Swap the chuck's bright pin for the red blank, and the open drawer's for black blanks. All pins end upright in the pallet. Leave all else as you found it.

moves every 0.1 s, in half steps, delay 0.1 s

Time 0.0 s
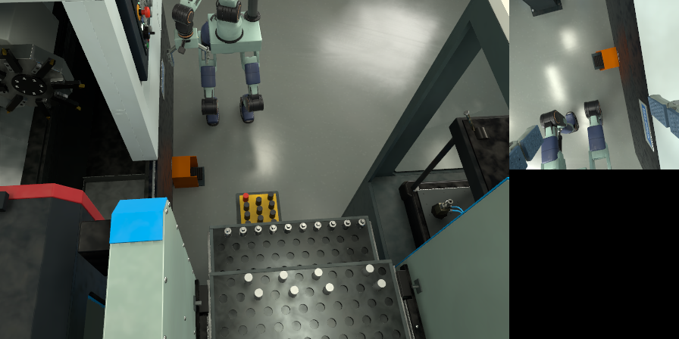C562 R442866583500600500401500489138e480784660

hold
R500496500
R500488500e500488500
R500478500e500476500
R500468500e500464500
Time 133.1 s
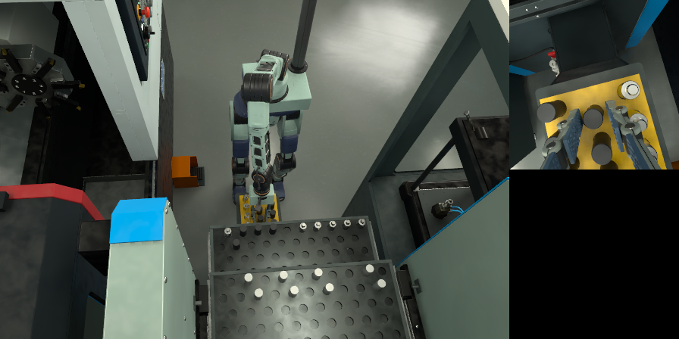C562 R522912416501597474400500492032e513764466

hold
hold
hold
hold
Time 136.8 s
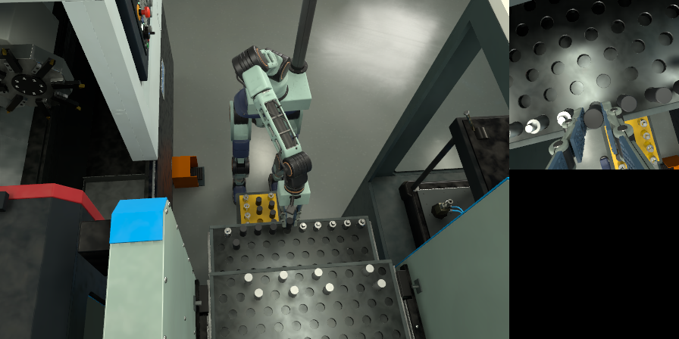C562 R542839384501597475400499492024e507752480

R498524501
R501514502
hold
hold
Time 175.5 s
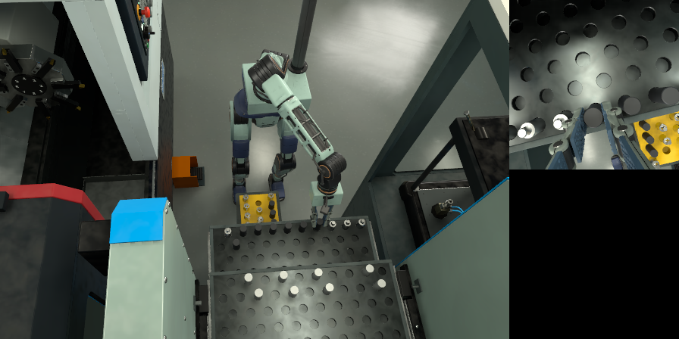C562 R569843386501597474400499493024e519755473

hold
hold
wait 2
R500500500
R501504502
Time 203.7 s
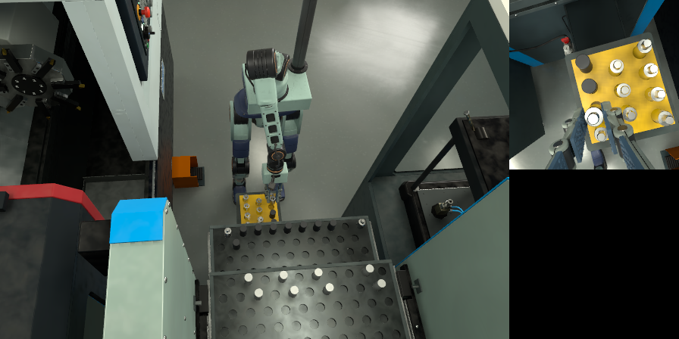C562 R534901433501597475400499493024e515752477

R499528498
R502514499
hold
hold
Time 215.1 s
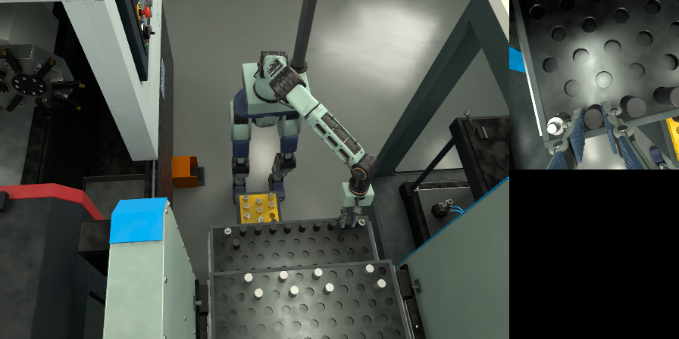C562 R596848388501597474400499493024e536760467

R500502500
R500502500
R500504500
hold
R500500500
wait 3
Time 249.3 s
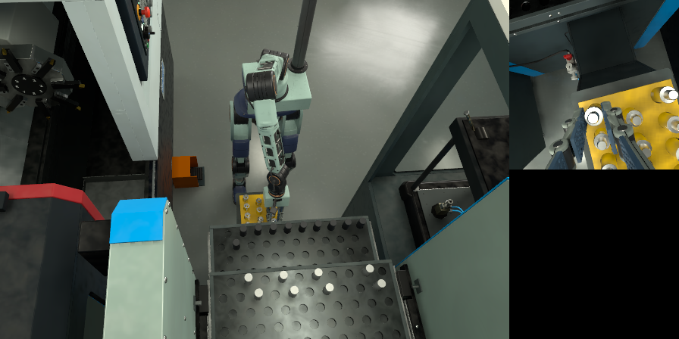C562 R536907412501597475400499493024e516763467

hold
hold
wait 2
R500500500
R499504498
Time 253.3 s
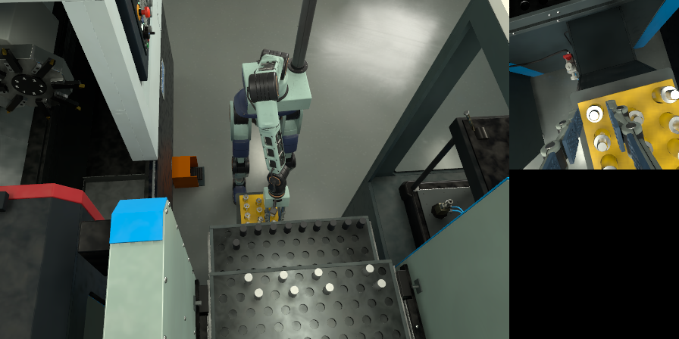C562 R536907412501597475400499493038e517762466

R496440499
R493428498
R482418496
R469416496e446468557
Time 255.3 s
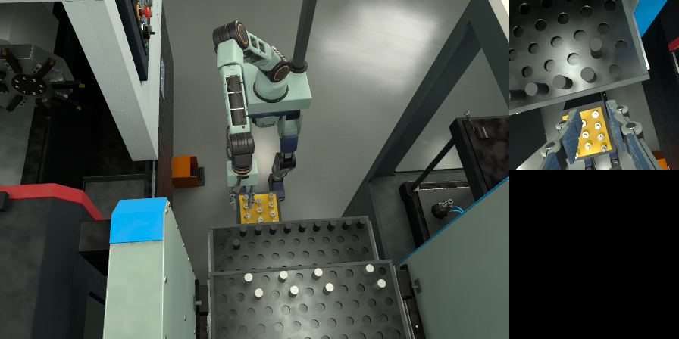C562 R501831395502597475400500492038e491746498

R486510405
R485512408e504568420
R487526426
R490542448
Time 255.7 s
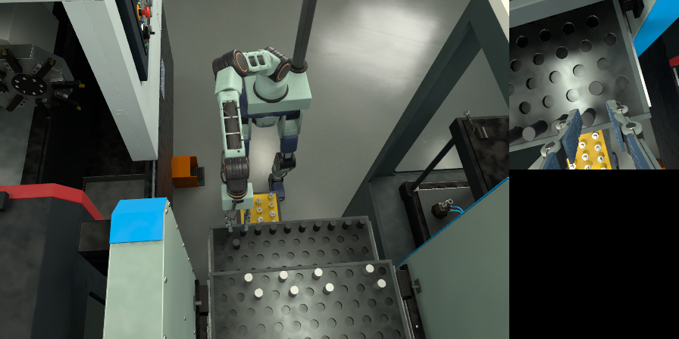C562 R498832376502597476400500492038e491760479

R495548474
R497550491
R499544498
R499536498
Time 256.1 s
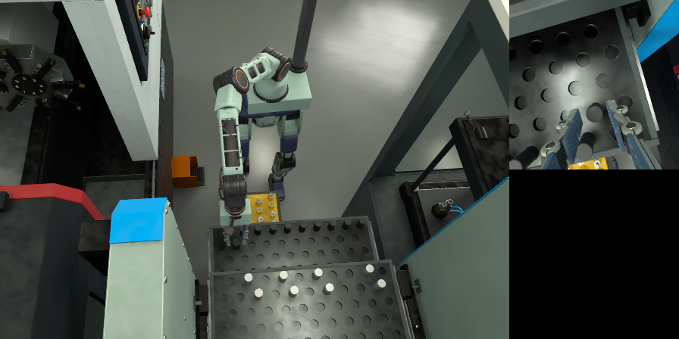C562 R497843369501597475400500493038e492768472

R499522498
R500514500
hold
hold
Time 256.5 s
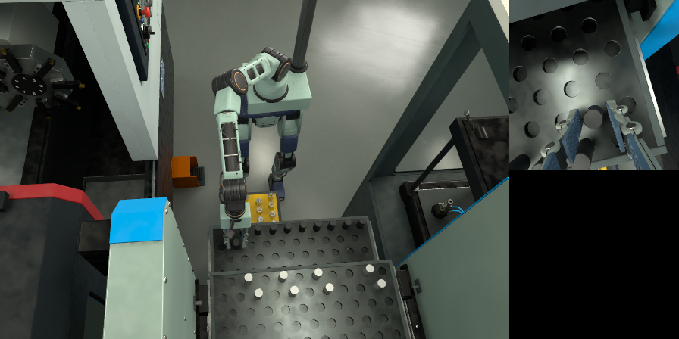C562 R497848368501597475400499493038e491769472

R500500500500500500476
hold
hold
hold
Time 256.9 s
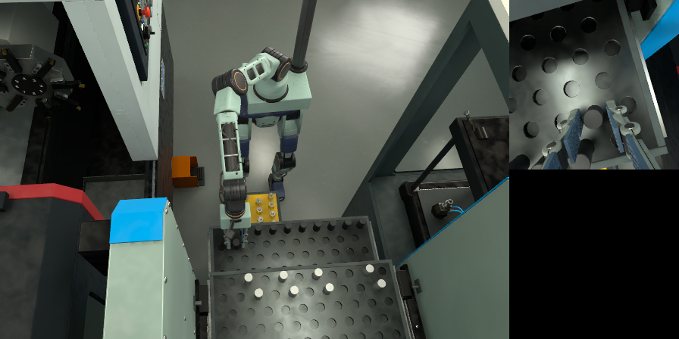C562 R497848368501597475400499493031e491769472

hold
hold
hold
hold
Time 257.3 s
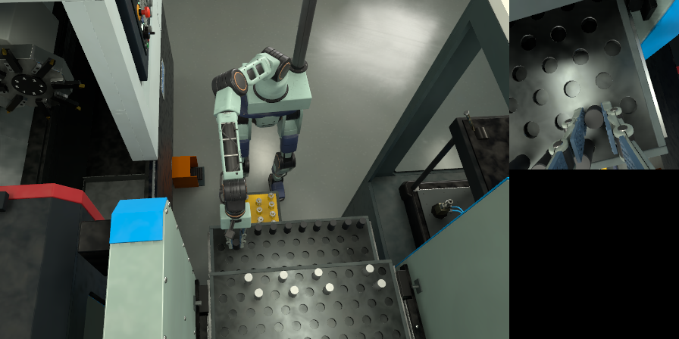C562 R497848368501597475400499493024e491769472

R498496501
R499494503
R501490502
R501486502
R500484500
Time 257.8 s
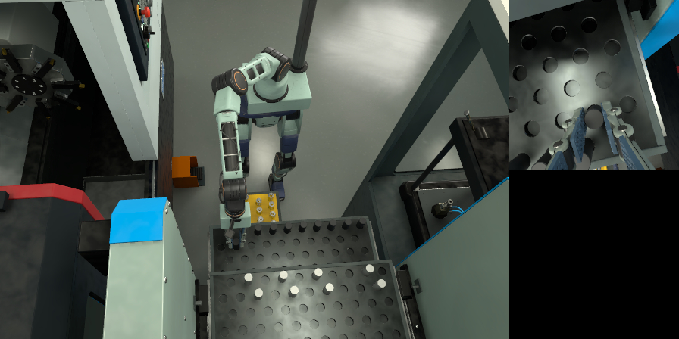C562 R497848369502597475400500493024e491769472

R500484500
R500480500
R501476502
R501466502
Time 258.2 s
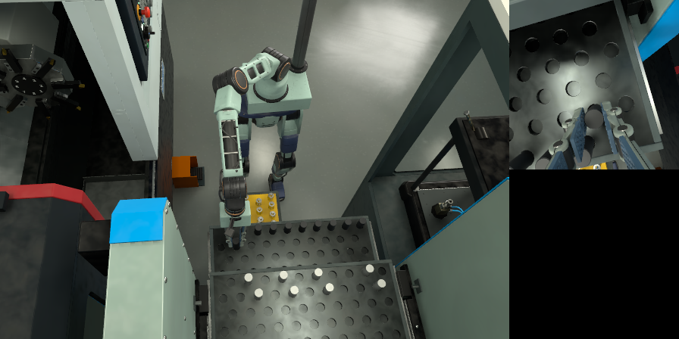C562 R497844369501597475400500493024e492768473

R499460503
R493462511
R485470524e486482526
R473482543
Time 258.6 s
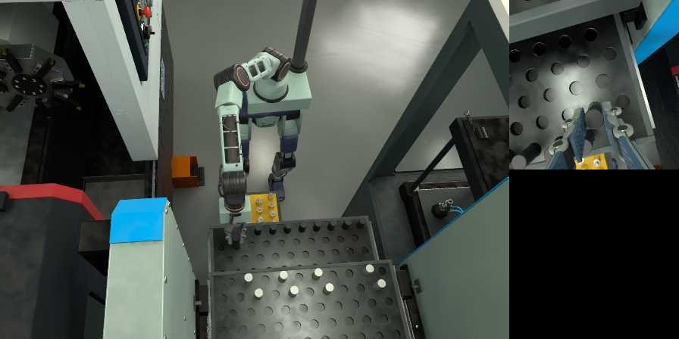C562 R496837370501597475400499493024e493765474

R466498554
R475516543
R485530524
R496536508
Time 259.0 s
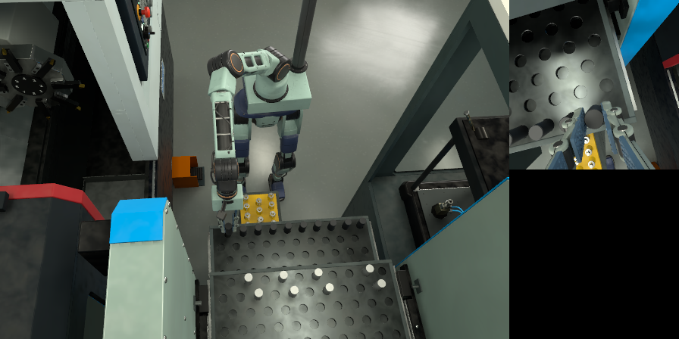C562 R490836379501597474400499493024e487760483

R501532502
R503520501
R500512500
hold
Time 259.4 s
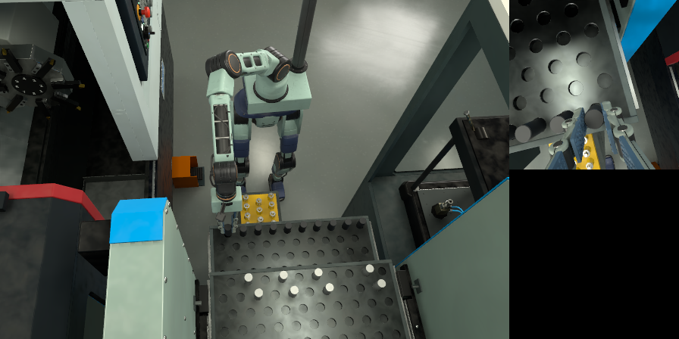C562 R490843380501597475400499493024e486761483

R500500500
hold
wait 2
R500500500
R500502500
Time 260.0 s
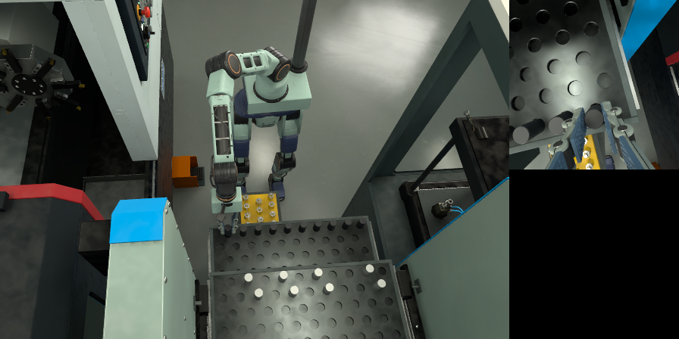C562 R490844380501597475400499493024e486761483

R500504500
hold
R500502500
R500504500
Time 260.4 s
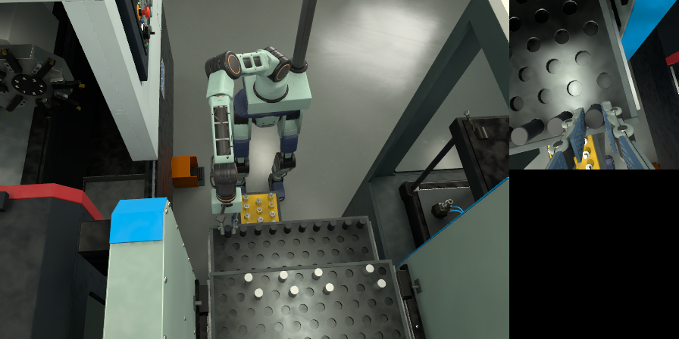C562 R490845380501597475400499493024e486761483

R500508500
R500508500
R501508502
R501508502
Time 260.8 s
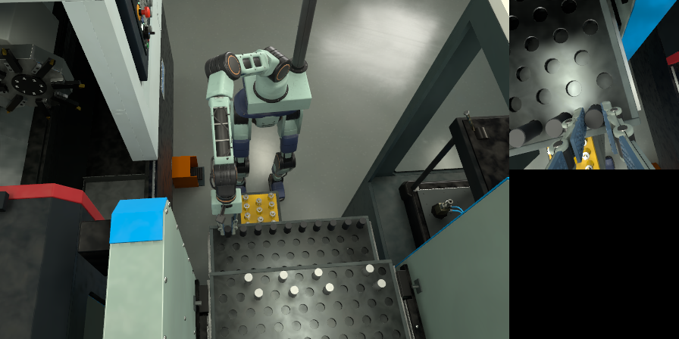C562 R490847380501597475400499493024e485762482

R501506502
R501504502
R501502502
R500502500
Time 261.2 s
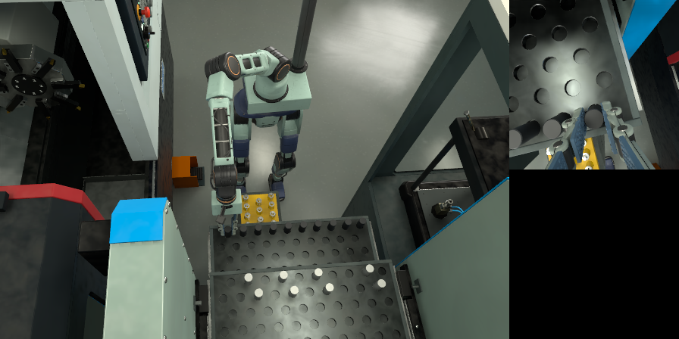C562 R490848380501597475400499493024e485762482

R500502500
R500504500
hold
R500498500
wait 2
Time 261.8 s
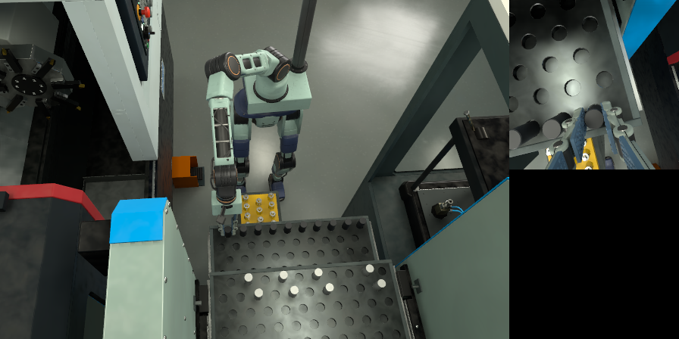C562 R490848380501597475400499493024e485762482

hold
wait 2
R500500500500500500515
R500500500500500500510
hold
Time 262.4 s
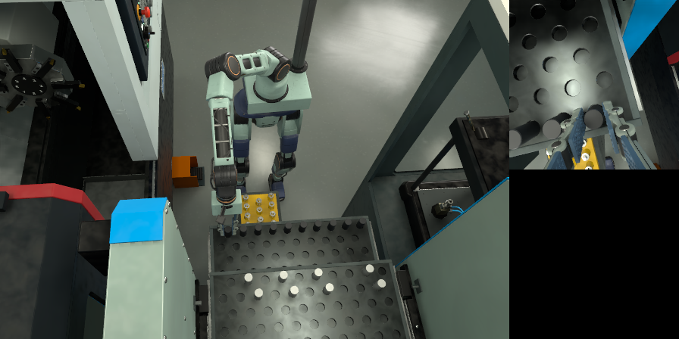C562 R490848380501597475400499493032e485762482

hold
R500496500
R500486500
R502472499500500500504
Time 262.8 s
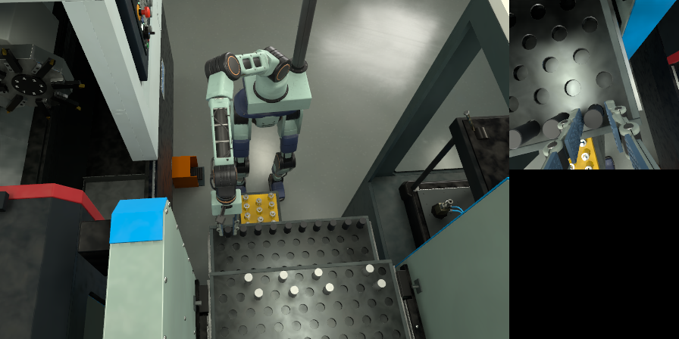C562 R490848380501597475400499493034e485762482

R503458501
R501446504500500500540
R501436504500500500540
R507436513500500500540
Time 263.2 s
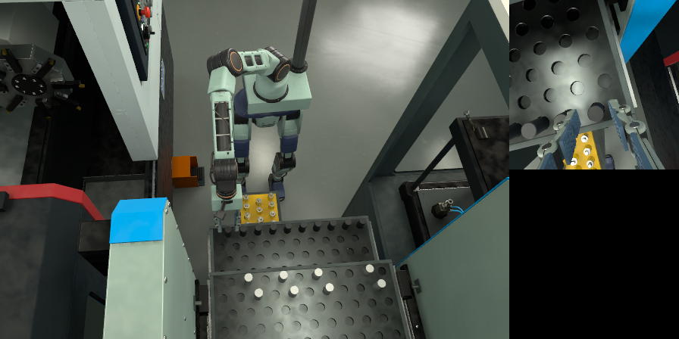C562 R490838380501597475400499493049e487759484

R515438531500500500540
R520446552500500500540
R525460572500500500540e507448569
R530472585500500500540
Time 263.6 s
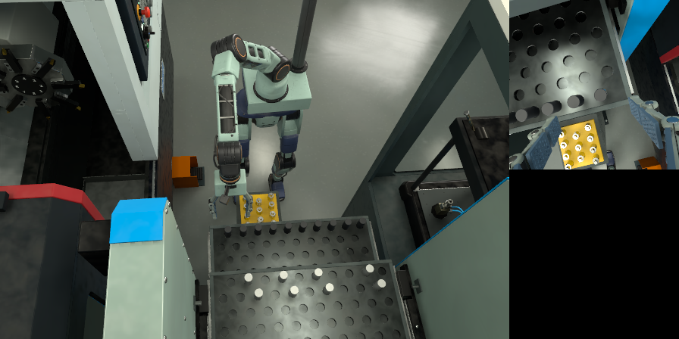C562 R493825388501597474400499493104e490751491

R532476591
R536476591
R533474588
R529474583
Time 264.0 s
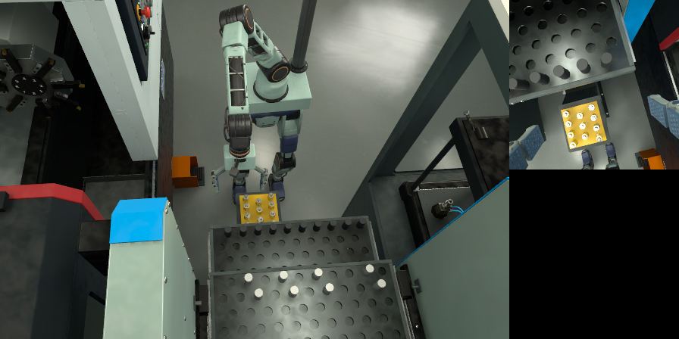C562 R500820408501596473400499493137e496738510

R525478576e555466567
R523482564
R518486551
R515488537
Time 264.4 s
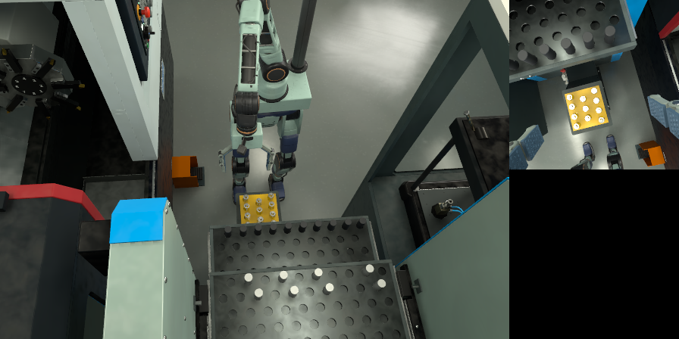C562 R505815423501596473400499493137e510730525

R511492526
R507496514
hold
R501498502
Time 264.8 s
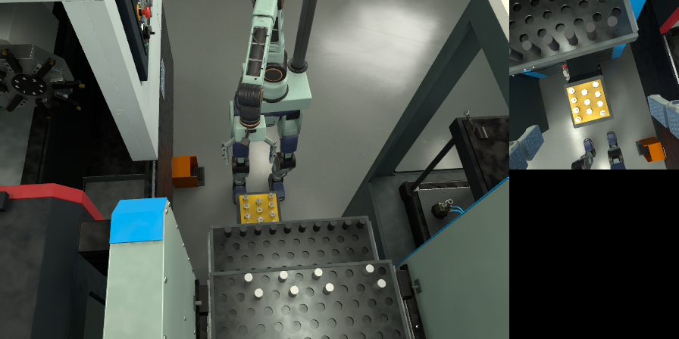C562 R508814428501596474400499493137e522727530

hold
hold
hold
hold
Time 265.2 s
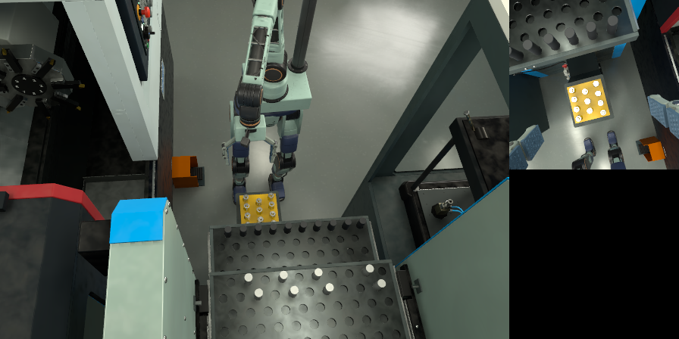C562 R508814428501597474400499493137e522727530

hold
hold
hold
hold
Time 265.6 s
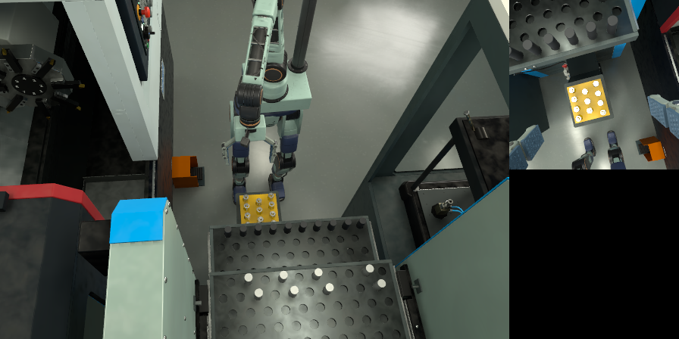C562 R507814428501597474400499493137e522727530

hold
hold
hold
hold
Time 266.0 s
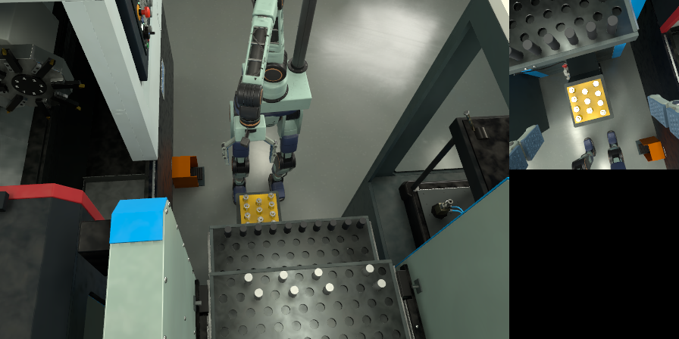C562 R507814428501597474400499493137e522727530

done
